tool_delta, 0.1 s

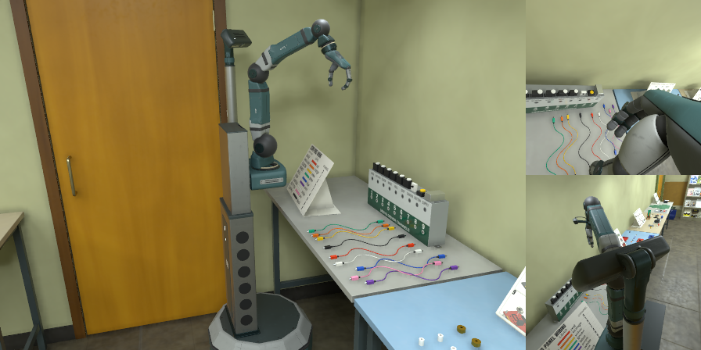R 309 171 1793, -14 98 14, 80 19 -57, 47, tips 15 16 125, 21 77 126, 4 77 125. Base. Camera 812, -1 30 95, 100 3 0

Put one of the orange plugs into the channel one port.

R542515532506499491492t500503500i500495499m500495500 B500500500
